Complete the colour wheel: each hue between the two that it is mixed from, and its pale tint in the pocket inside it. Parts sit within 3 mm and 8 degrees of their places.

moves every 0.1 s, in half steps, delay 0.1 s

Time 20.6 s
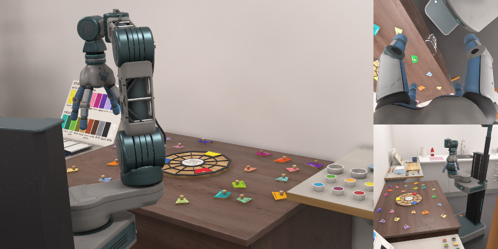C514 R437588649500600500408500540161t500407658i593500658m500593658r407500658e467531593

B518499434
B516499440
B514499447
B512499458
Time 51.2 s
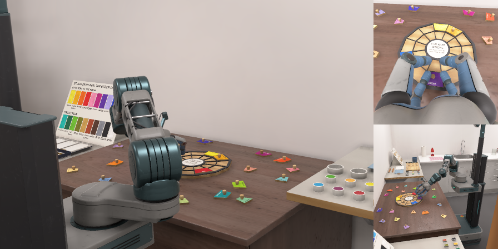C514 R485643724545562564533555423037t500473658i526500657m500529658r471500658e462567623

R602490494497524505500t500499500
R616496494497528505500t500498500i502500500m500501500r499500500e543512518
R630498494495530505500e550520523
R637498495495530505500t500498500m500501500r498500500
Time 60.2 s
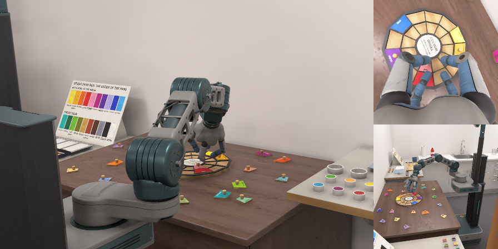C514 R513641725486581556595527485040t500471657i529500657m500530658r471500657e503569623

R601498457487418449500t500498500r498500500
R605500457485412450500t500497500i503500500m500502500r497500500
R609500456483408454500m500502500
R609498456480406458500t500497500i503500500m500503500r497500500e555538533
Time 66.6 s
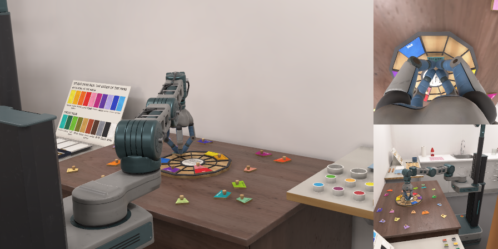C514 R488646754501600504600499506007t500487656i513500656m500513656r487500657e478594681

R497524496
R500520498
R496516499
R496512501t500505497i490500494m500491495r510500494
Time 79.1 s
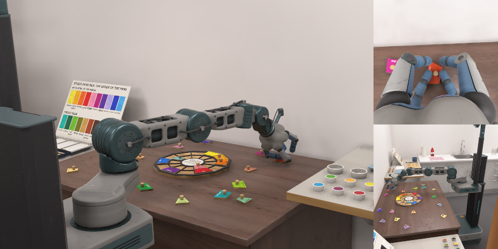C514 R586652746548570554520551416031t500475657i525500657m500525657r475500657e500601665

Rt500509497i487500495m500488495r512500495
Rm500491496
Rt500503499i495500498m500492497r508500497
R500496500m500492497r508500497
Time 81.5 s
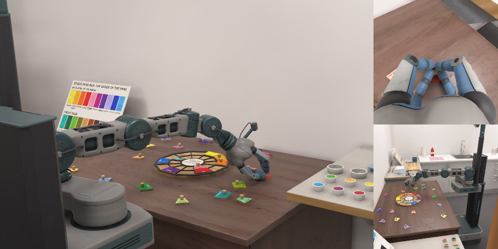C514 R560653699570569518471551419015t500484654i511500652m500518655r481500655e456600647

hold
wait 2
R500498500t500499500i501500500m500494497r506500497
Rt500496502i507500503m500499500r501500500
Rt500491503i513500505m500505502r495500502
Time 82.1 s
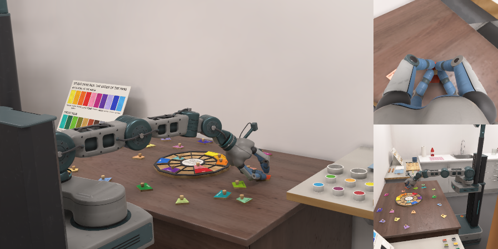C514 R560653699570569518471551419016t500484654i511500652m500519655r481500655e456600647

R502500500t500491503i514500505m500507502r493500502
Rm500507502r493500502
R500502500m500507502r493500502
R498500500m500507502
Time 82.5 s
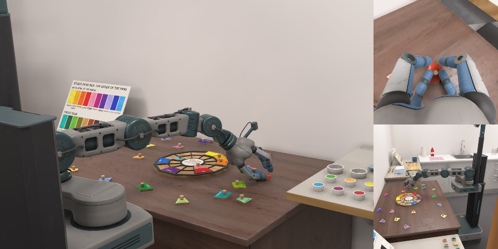C514 R560652699570569518471551419029t500475657i525500657m500523656r477500656e456600647

R498494500r494500502
R500484498m500506502r494500502
R502472498498498502500t500498500i501500500m500506501r494500501
R502462498490490501500m500501500r499500500
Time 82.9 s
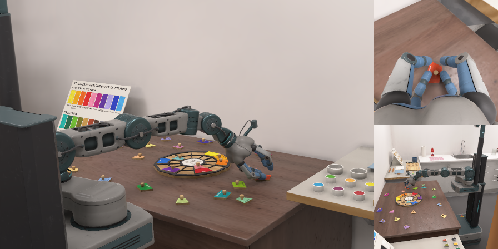C514 R560650699570569518471551419036t500474657i526500657m500529658r471500658e456599647

R502458500480480503500t500498500i502500500m500499499r501500499
R500464502466466505500
R502472502454454506500t500498500i503500500m500500499r500500499
R502484500445440508500e531466520
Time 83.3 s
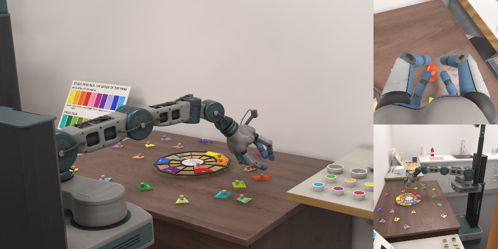C514 R560642699565574518486534407038t500472657i528500657m500529658r471500658e457593648

R502490500439428511500t500497500i503500500m500502500r498500500
R500494500437416513500t500498500
R500496502437410515500t500498500i502500500m500502500r498500500
R502498500442406516500
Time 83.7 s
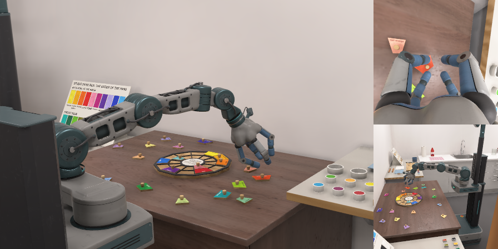C514 R560641699551585514537493407043t500469657i531500657m500530657r469500657e464585652

R502498500446402518500t500498500i502500500m500502500r498500500e553476519
R502498500452398519500i502500500m500502500r498500500
R502498502458396520500t500497500i503500500m500503500r497500500
R502500500463396521500t500498500
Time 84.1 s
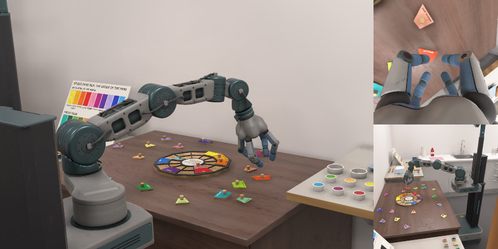C514 R559641699531595509589474462047t500467657i533500657m500533657r467500657e475579656

R502500500469396521500
R502500502475400522500e562494507
R502504500481408523500
R502510500487422520500
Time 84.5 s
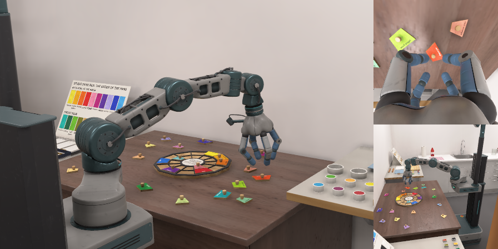C514 R559641699512599503592487537050t500465657i535500657m500535657r465500657e488575659

R502516500492438515500
R500522502495456511500
R500528500497472508500
R500520500501486504500
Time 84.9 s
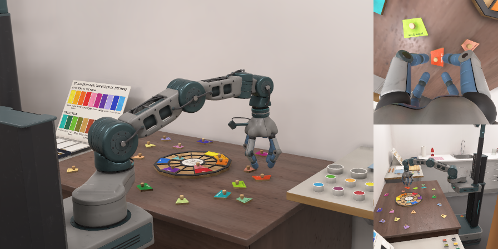C514 R559645699501600500570499571050t500465657i535500657m500535657r465500657e497576659

hold
hold
R500500500
hold
R500510500500502500500e503514504
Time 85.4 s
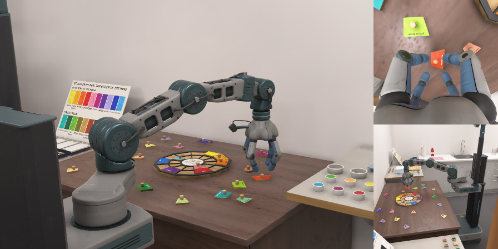C514 R559646699500600500568500574050t500465657i535500657m500535657r465500657e498577659

R500530500500506500500
R500540500t500512500i488500500m500488500r512500500
R500534500
R502520500500502500500t500512500i488500500m500488500r512500500
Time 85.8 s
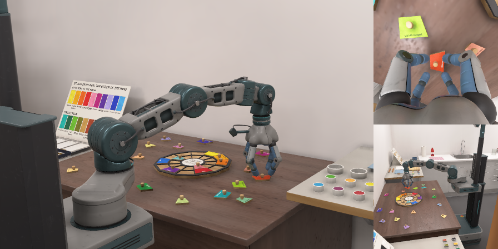C514 R559652699500600500570500572046t500468658i533500658m500533658r467500658e498580659

R502510500t500512500i487500500m500488500r512500500
R502504500500500500500t500511500i488500500m500488500r512500500
R500502500t500503499i495500498m500495498r505500498
Rt500506497i491500495m500490495r509500495
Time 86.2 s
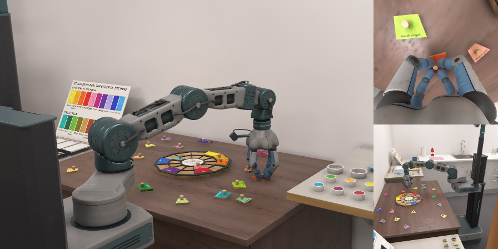C514 R559654699500600500570500571014t500484658i517500658m500517658r483500658e499582659

Rt500508495i487500492m500487492r513500492
R500492500
R498480500m500489494
R494468503500510500500t500505498i491500496m500491496r509500496
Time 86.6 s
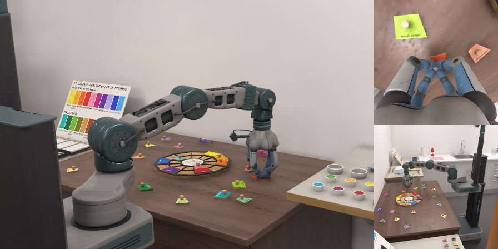C514 R559654699500600500570500571008t500487656i513500656m500513656r487500655e499582659

R487460508500526500500t500504498i493500497m500494497r507500497
R476458517500548500500
R465466523500568500500t500505497i491500496m500492496r508500496e473492512
R454476531500584500500t500506497i490500495m500490495r510500495
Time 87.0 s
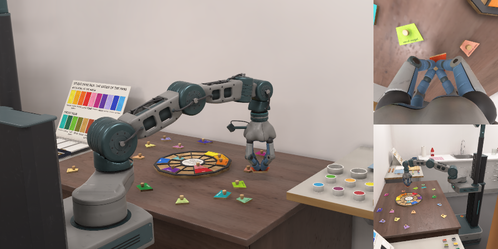C514 R556647700500600500582500557008t500487656i514500656m500514656r487500656e496578660

R443488536500594502500t500507496i488500493m500489494r512500493
R435496539500598502500i489500494r512500494
R431500542500600500500e448500519
R430500546500600500500
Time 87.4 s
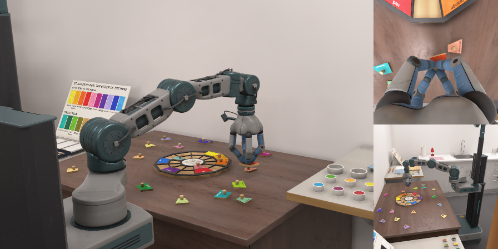C514 R545644707500600500600500496008t500487656i513500656m500513656r487500656e488576663

R428500549500600500500
R434500546500600500500
R436500545500600500500e461506522
R443502540500596500500
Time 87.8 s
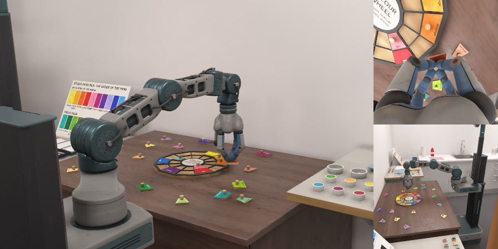C514 R530644717500600500572500431008t500487656i513500656m500513656r487500656e478576667

R456504530500586500500
R469508521500570500500
R478514515500550500500
R487514510500528500500
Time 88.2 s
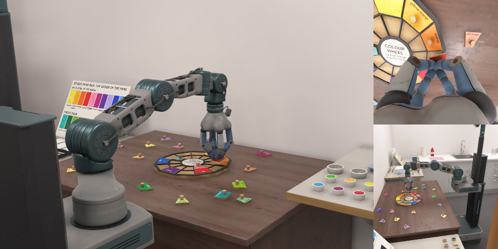C514 R521644724500600500519500402008t500487656i513500656m500513656r487500656e472577670

R495506505500512500500
Rt500505498i491499496m500492496r510499495
Rt500503499i493499497m500494498r508499496
Ri493499497r508499496
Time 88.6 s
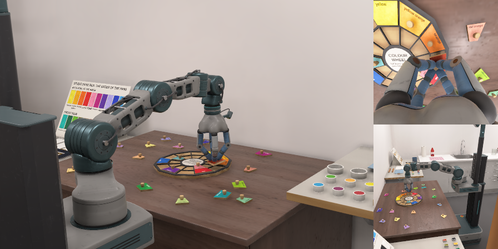C514 R519646725500600500506500400008t500487656i513500656m500513656r487500656e471578671

R500502498t500504498i493499496m500494497r508499496
R500512498i493499496r508499496
R500522500500502500500
R500524500
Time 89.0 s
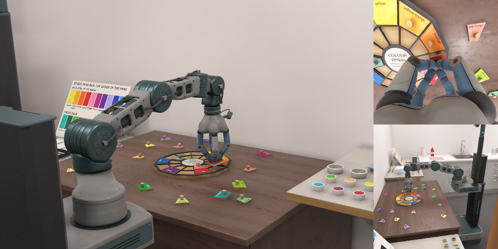C514 R519647725500600500506500400008t500486656i514500656m500514656r487500656e471578671

R500520500
R502512500
R502508500t500503499i495499498m500495498r506499497
R502506500t500501500i498500499m500498499r502500499
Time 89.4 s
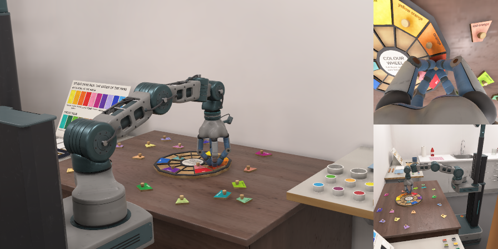C514 R519651725500600500505500400008t500486656i514500656m500514656r487500656e471580671

R500504500t500499500i501500500m500501500r499500500
R500502500t500497500i503500500m500503500r497500500
R500496500t500494500i505500500m500505500r495500500
R500482500t500490500i510500500m500510500r491500500
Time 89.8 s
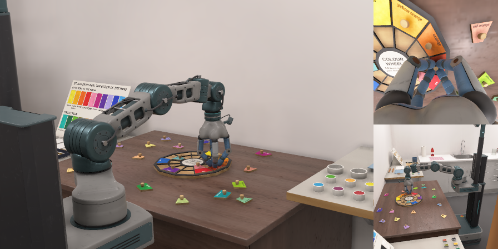C514 R519652725500600500505500400011t500485656i515500656m500515656r485500656e471580671

R502468500500496500500t500492501i508500501m500508501r492500501
R506468499500480500500t500494501i507500501m500507501r493500501e504494499
R510478499500460500500t500496501i505500501m500505501r494500501e508498499
R516486498500438500500e512498500
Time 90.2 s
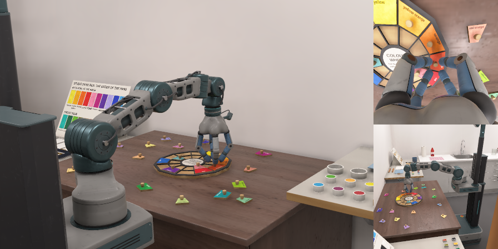C514 R519647725500600500511500401029t500476657i524500657m500524657r477500657e472578671

R522488497500418500500t500497500i503500500m500503500r496500500e518498499
R530492496502404500500i502500500m500502500e526496496
R536498495500396500500t500497500i503500500m500503500r497500500e530504500
R538498497500392500500e532506499
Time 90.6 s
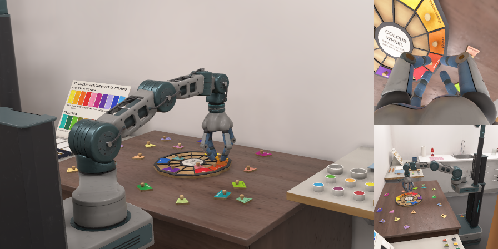C514 R524644725500600500561500421037t500472657i528500657m500528657r472500657e475578671

R538502497500392500500t500497500i503500500m500503500r497500500
R540500494500392498500
R540500494502392498500t500497500i503500500m500503500r497500500
R538500495500392498500e532508498
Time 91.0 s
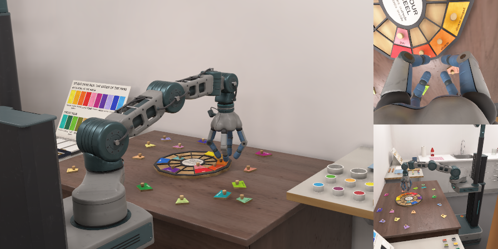C514 R532644724501600501599499487043t500469657i531500658m500531658r469500657e482579671

R540500494500392498500t500497500i503500500m500503500r497500500e534512497
R538500495500392498500e534510497
R536498495500392498500t500499500e532508496
R534502495500392498500e534510495
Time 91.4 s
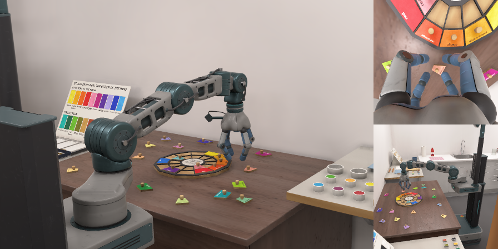C514 R540644723501600501579498561049t500466657i534500658m500534658r466500657e489580670

R532502496500394498500e531514494
R530504496500402498500e527514494
R524506497500414498500
R516510500500436498500
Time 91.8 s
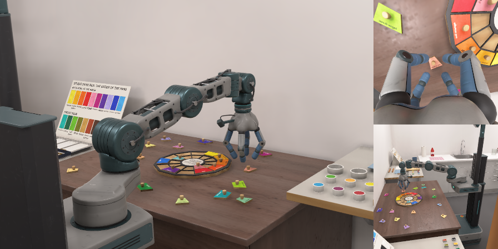C514 R547645722501600502516498599050t500465657i534500658m500534658r465500657e495583669

R510512499500458498500
R506506499500480498500
hold
hold
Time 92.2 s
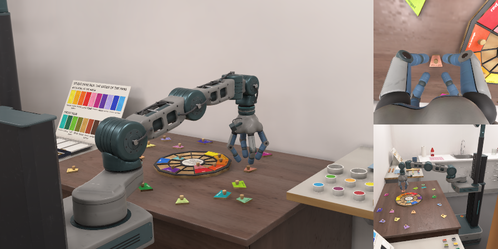C514 R549647722502600502481498598050t500465657i534500658m500534658r465500657e497585669

hold
hold
R498520500
R498538500t500506500i494500500m500494500r506500500
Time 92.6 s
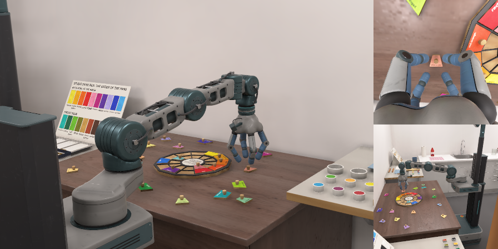C514 R549647722502600502482498598050t500465657i534500658m500534658r465500657e497585669

R498540500t500512500i488500500m500488500r512500500
R498528500t500512500i488500500m500488500r512500500
R498516500t500512500i487500500m500487500r512500500
R500508500t500512500i487500500m500487500r512500500
